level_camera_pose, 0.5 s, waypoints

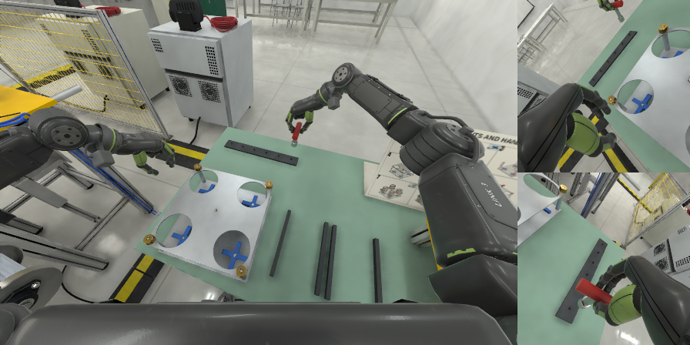R 149 417 535, 0 100 -1, -94 0 35, 17, tips 15 32 124, 24 63 125, 6 64 124, -10 41 57, -21 40 52. L -290 398 334, 1 100 1, -65 1 -76, 31, tips 15 -24 124, 24 -70 126, 6 -70 125, -9 -40 65, -21 -39 59. Base. Head 0 52. Camera 592, 0 79 62, 100 0 0
R537604384500600499406500535017t500500500i500500500m500500500r500500500l500500500 L428600333501600501435501424031t500500500i500500500m500500500r500500500l500500500 B500500500 E500500

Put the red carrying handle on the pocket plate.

R537596384499600498406500535002t502516495i499491497m500493497r499503499l500502499 L427600333500600501435501424031r500500499
